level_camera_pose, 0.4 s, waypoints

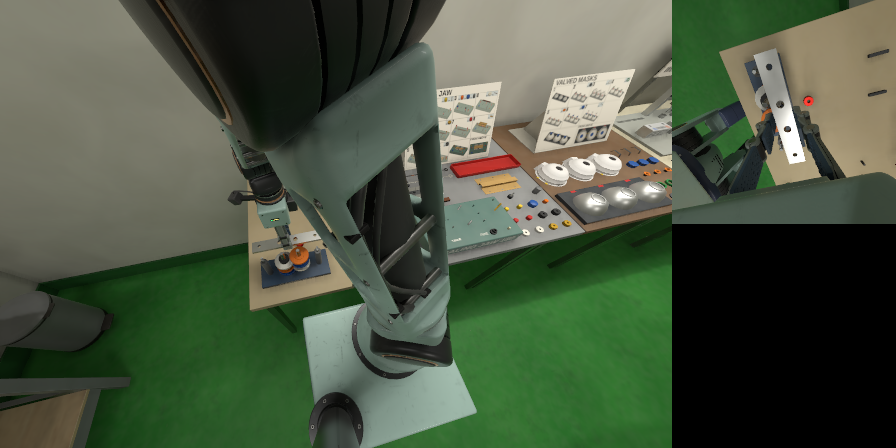R -140 546 320, 1 100 -1, -23 1 97, 31. Base. Camera 704, 0 83 56, 100 0 0
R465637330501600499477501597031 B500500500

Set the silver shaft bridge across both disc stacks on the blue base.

R465637329501600499477501597020
